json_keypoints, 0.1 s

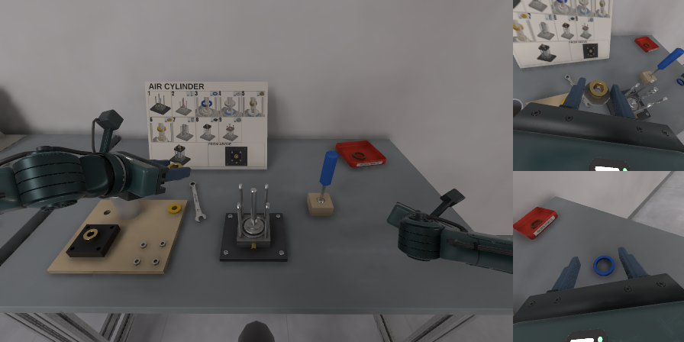R 487 -406 59, 65 -58 -50, -67 -74 -1, 70. L 491 173 209, 77 -40 -50, -46 -89 0, 47. Base. Head 0 38. Camera 116 0 495, 79 0 -62, 0 -100 0
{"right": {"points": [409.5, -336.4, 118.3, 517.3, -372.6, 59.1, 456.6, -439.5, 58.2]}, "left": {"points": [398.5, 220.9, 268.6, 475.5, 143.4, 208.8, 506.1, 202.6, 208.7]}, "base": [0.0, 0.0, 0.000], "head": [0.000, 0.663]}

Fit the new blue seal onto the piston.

{"right": {"points": [404.9, -335.5, 115.5, 512.3, -373.2, 55.9, 449.6, -440.2, 55.9]}, "left": {"points": [398.4, 220.8, 268.9, 477.6, 147.5, 209.1, 503.9, 198.4, 209.0]}, "base": [0.2, 0.0, 0.000], "head": [0.002, 0.661]}
